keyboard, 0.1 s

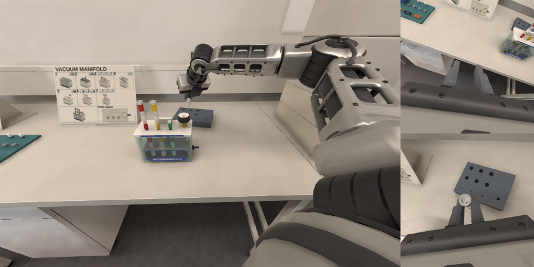R -51 209 558, -28 74 62, 91 0 41, 14. L -401 133 37, -14 62 77, 98 0 18, 32. Base. Head -35 36. Camera 392, 0 59 81, 100 0 0

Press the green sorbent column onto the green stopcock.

R> a6 r11 s21 x14
